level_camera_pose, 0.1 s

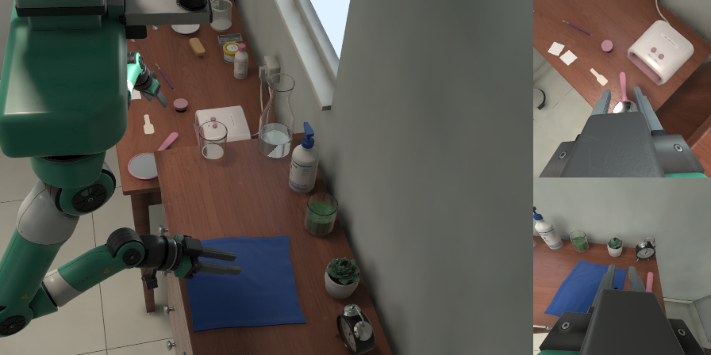R 8 1219 871, 83 50 25, 29 0 -96, 25. L -235 1435 1609, 22 88 42, 89 0 -46, 42. Base. Camera 2420, 5 74 68, 100 -7 0
R502805468583550525529500404025 L441859652522588542589500454042 B500500500

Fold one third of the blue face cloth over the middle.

R502799468 L441853652
